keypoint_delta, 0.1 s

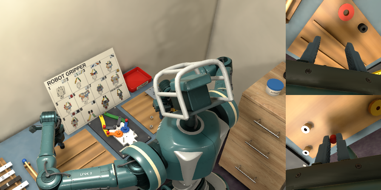R 153 1341 1181, 0 100 0, 94 0 35, 14. L -345 1277 913, 0 100 0, 30 0 95, 52. Base. Camera 1386, 2 71 70, 100 -3 0

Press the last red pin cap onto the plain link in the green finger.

R460475501507500502495500498 L500500500 B500500500
